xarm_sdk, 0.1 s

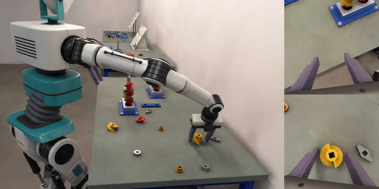R 419 -607 21, 31 29 -91, 69 -73 0, 72. L 466 153 119, 22 -37 -90, -86 -51 0, 67. Base. Camera -541 -990 629, 74 57 -37, 62 -78 5
right.set_servo_cartesian([419.1, -607.1, 21.0, 180.0, -25.0, 43.3])
right.set_gripper_position(478)
left.set_servo_cartesian([465.7, 152.7, 119.0, 180.0, -25.2, -59.6])
left.set_gripper_position(447)
base.move(0.0, 0.0, 0.0)

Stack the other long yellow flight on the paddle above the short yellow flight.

right.set_servo_cartesian([419.1, -606.9, 21.0, 180.0, -24.9, 43.3])
right.set_gripper_position(286)
base.move(-0.1, -0.1, 0.0)
